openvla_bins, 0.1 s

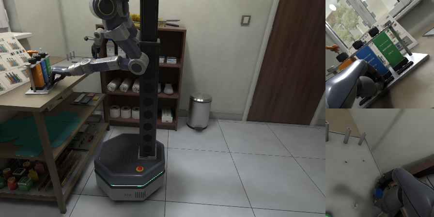R -593 -454 1752, -5 89 44, -57 -39 72, 20, tips 15 30 124, 24 64 125, 6 66 125, -10 40 61, -21 39 56. L -631 -157 1160, -62 70 35, 78 55 28, 0, tips 14 -49 123, 22 -56 126, 3 -51 126, -13 -47 122, -28 -49 109. Base. Camera 1199, 5 -89 -45

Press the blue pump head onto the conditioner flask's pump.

128 127 128 128 128 128 11 128 127 129 128 130 129 128 129 128 128 128 128 127 128 127 128 128 128 128 128 128 0 128 128 128 128 128 128 128 128 128 128 128 128 128 128 128 128 128 128
